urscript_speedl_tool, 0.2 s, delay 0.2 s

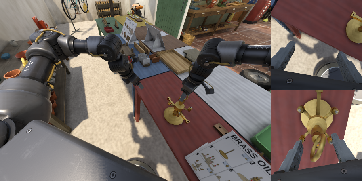R 291 470 366, 0 100 0, -77 0 -64, 58. L 7 440 448, 38 87 30, 62 0 -79, 84. Base. Camera 713, 0 75 66, 100 0 0

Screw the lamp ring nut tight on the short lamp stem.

speedl(in_tool([-0.001, 0.001, -0.001, 0.00, -0.01, -2.06]), a=5) # right
rq_move(100) # right
speedl(in_tool([0.000, 0.000, 0.000, 0.00, 0.00, 0.00]), a=5) # left
rq_move(61) # left
set_base([0.000, 0.000, 0.00])
